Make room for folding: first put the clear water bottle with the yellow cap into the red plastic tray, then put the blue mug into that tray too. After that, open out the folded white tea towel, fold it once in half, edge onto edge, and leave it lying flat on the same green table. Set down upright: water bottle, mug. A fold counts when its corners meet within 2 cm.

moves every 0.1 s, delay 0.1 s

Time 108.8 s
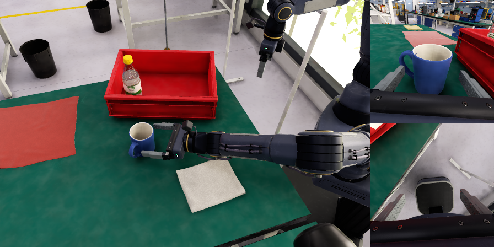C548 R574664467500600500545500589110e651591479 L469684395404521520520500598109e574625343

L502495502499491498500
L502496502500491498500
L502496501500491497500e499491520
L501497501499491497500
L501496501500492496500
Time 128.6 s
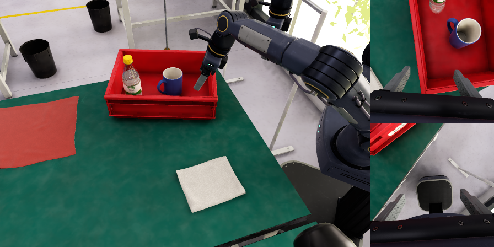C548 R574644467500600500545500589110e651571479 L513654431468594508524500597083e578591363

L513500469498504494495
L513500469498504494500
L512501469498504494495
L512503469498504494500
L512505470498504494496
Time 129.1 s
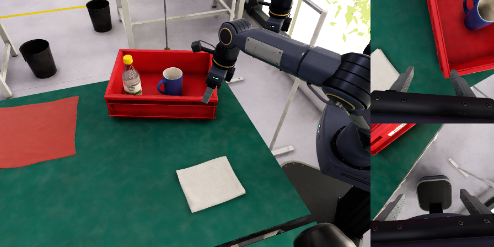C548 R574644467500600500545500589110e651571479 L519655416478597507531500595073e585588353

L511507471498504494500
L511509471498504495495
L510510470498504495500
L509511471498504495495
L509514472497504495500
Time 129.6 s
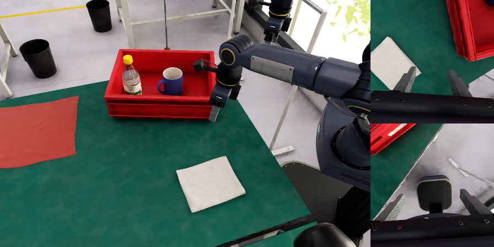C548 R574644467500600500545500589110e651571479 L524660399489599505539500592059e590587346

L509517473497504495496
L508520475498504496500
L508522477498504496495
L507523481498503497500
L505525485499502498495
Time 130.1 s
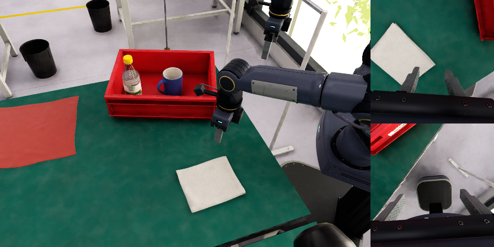C548 R574644467500600500545500589110e651571479 L529671386497600502546500589050e591589341

L504525488499502499500
L503523491499501499500
L501519494
L501515496
L502511498500501500500
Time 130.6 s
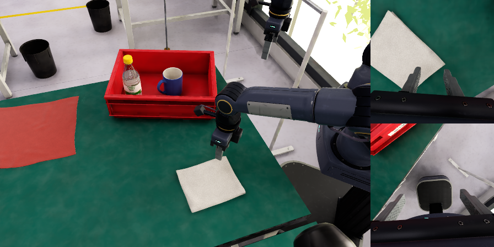C548 R574644467500600500545500589110e651571479 L529684380500600500548500588045e588593339

L502508499
hold
hold
L501499501
hold
hold
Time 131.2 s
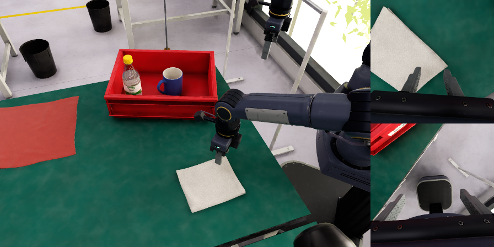C548 R574644467500600500545500589110e651571479 L530687380500600500548500587045e587594339

hold
L502500500499499500495
L503503500
L504506500
L505507500
L504508500
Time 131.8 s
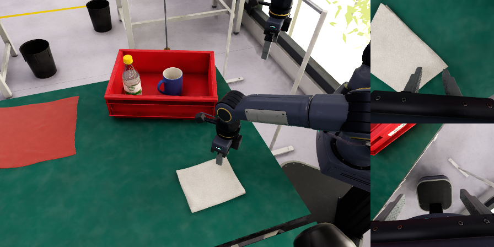C548 R574644467500600500545500589110e651571479 L531690380500600500548500588040e586594339

L503509500
L502509500e496507496
L502508500
L502506500
L501504501
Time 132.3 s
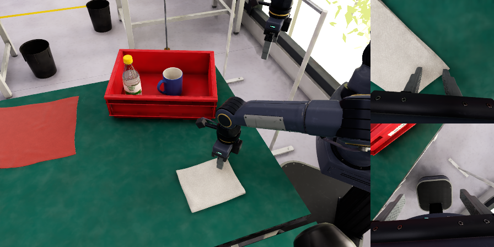C548 R574644467500600500545500589110e651572479 L531695379500600500548500588040e584597337

L501502501
hold
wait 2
L502499500
L503499500501500501500
hold
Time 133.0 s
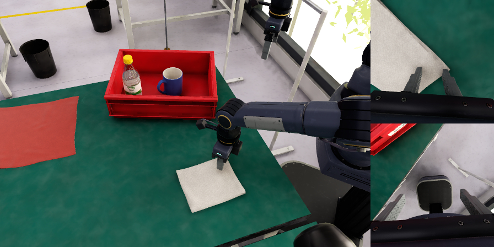C548 R574644467500600500545500589110e651572479 L532696379499600500548500588040e585597337

L502499500
hold
L501500500
hold
L501500500
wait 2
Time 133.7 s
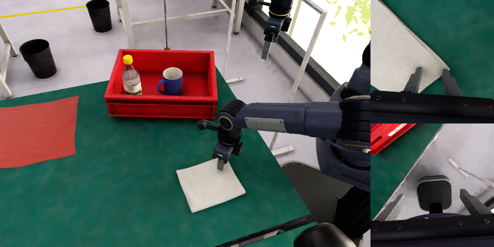C548 R574644467500600500545500589110e651572479 L532696379499600500548500588040e585597337

hold
L501500501
hold
L501500500
L502500500
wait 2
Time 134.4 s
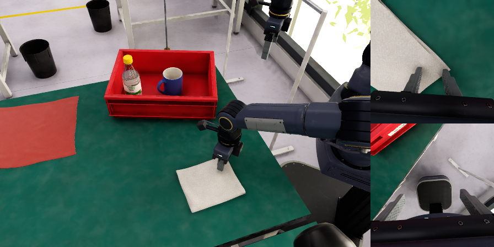C548 R574644467500600500545500589110e651572479 L532697379499600501548500588040e584597337

hold
L501500501
hold
L501500500
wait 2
L501500501
hold
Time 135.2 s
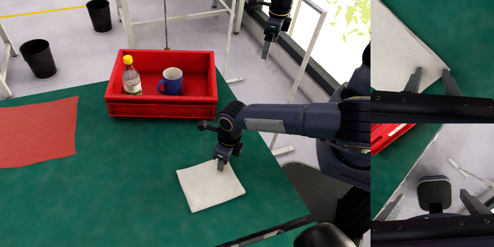C548 R574644467500600500545500589110e651572479 L532697379499600500548500588040e584597337

L501500500
L501500500
hold
L501499500
hold
L501499501
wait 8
L501499500500500500496
hold
hold
hold
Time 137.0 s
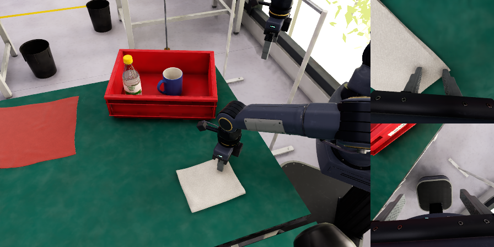C548 R574644467500600500545500589110e651572479 L532698379499600501548500588038e584598337

L501499501499500500496
hold
hold
L502500500500500500496
hold
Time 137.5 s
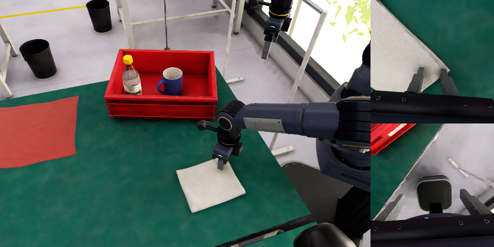C548 R574644467500600500545500589110e651572479 L532698379500600500548500588028e584598337

L501499500
L501499500500500501496
hold
L501499500500500500500
hold
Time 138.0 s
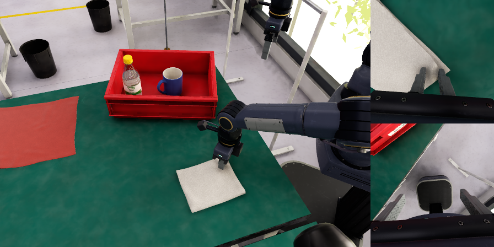C548 R574644467500600500545500589110e651572479 L532698379499600500548500588024e584597337

L501500500500500500496
hold
hold
L501499500500500500497
hold
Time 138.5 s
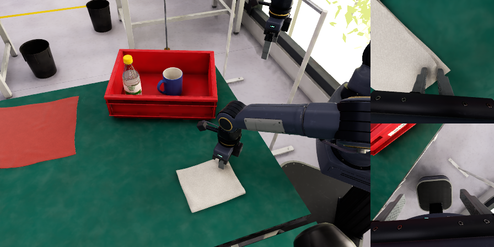C548 R574644467500600500545500589110e651572479 L532698379499600500548500588017e584598337

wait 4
L501499501500500500505
L501500501
hold
L501499501500500501497
hold
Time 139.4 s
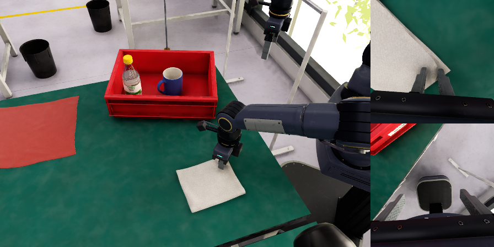C548 R574644467500600500545500589110e651572479 L532698379499600500548500588022e584598337

hold
hold
hold
hold
hold
L502500500500500500496
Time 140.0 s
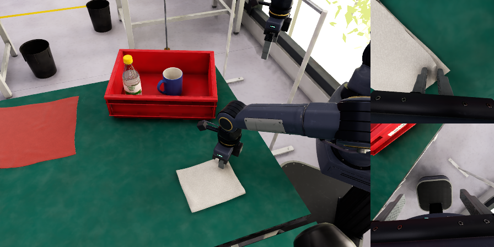C548 R574644467500600500545500589110e651572479 L532698379499600500548500588019e584597337

hold
hold
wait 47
L501499500499500500496
hold
L501500501500500500500
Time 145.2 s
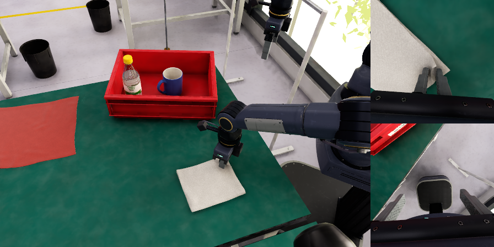C548 R574644467500600500545500589110e651572479 L532698379499600500548501588015e584597337

hold
L501499500500500500497
hold
L501500500500500500504
hold
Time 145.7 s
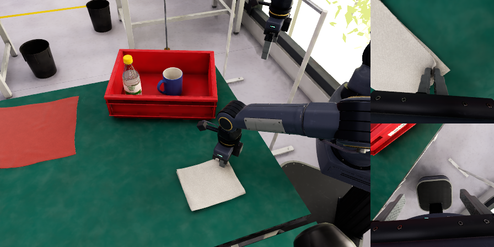C548 R574644467500600500545500589110e651572479 L532698379499600500548500588007e584598337

hold
L501499501500500500497
hold
hold
L501500500500500501506
hold
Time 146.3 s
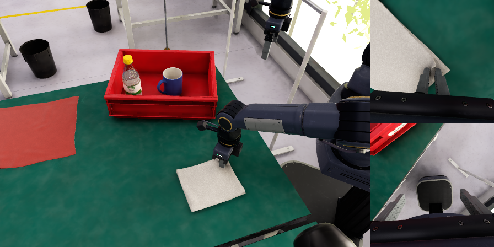C548 R574644467500600500545500589110e651572479 L532698380499600500548500588005e584598337

hold
hold
L501499501500500500497
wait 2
L501500500500500500504
L501500500500500500504
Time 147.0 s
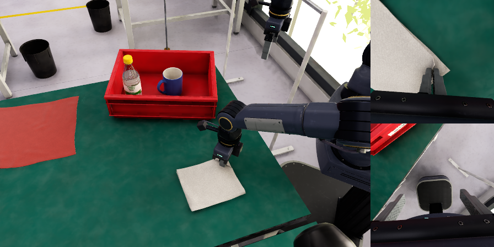C548 R574644467500600500545500589110e651572479 L532698379499600500548500588002e584598337

hold
hold
hold
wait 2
L501497500
L501495500
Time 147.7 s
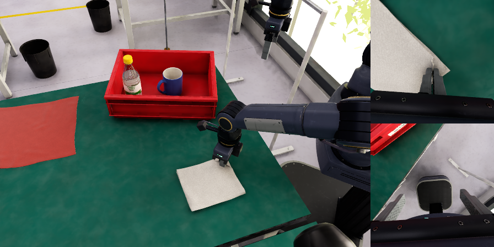C548 R574644467500600500545500589110e651572479 L532697379499600500548500588002e584597337

L501494500
L501492500
L502490500
L503490499
L503490497
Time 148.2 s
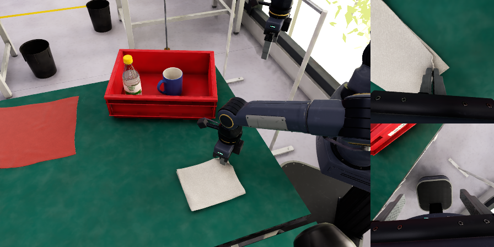C548 R574644467500600500545500589110e651572479 L532693379499600500548500588002e586595337

L502490496
L502490496
L503490496
L503491496
L502493496
